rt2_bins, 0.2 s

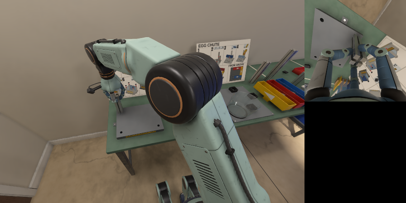R 501 293 139, 3 0 -100, 100 -1 3, 19, tips 0 -13 141, 19 5 145, -19 5 145. Base. Head -12 48. Camera 61 194 574, 65 -14 -74, -21 -98 0

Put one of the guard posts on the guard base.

0 128 128 128 128 128 128 245 128 114 136 156 140 150 100 140 150 128 128 128 128 128
